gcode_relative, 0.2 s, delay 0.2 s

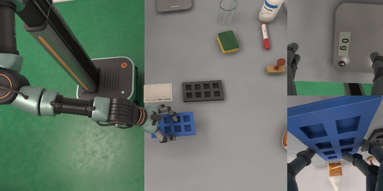R 511 -579 917, 65 2 -76, 6 100 8, 63, tips 0 -45 145, 12 51 146, -12 19 144. L 544 237 916, 0 0 -100, 0 -100 0, 126, tips 0 75 145, 12 -74 147, -12 -74 147. Camera 522 -800 1682, -14 41 -90, 99 0 -15

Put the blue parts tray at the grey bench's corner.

T1 G91 G1 X-8.9 Y-44.0 Z-5.7 A-0.6 B-0.1 C-0.8 S47.9
